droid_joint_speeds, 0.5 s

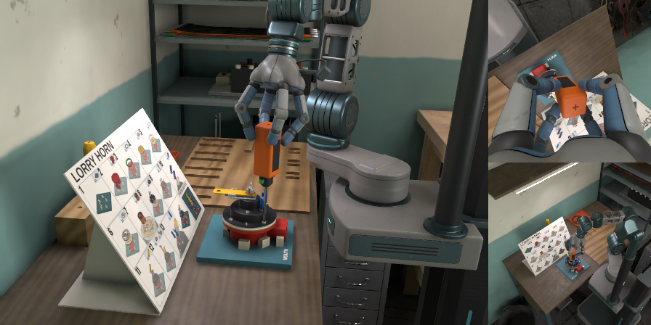R joints 42 -104 -16 110 -7 67 51, 320 189 270, 11 29 -95, 95 26 19, 49, tips 0 -34 156, 34 0 157, 0 34 157, -35 0 157. Torso joints 582. Base. Camera 260 1147 582, 11 -93 -36, -99 -12 2

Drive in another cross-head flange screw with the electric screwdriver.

[0.00, 0.12, -0.01, -0.13, -0.28, 0.14, 0.05, 0.79, 0.000, 0.000, 0.000, 0.000, 0.000, 0.000, 0.000, 0.000, 0.000, 0.000, 0.000, 0.000, 0.001, 0.000, 0.000, 0.000]
